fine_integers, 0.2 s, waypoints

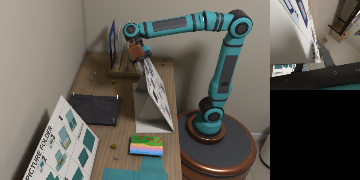R 211 468 245, -80 20 -57, -52 -69 50, 34. Base. Camera -586 1268 1001, 58 -53 -61, -65 -76 4
21137,46812,24465,23735,-11311,-13475,3385,0,0,0

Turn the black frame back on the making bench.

23410,46284,26040,23735,-11292,-13501,3385,-19,7,4
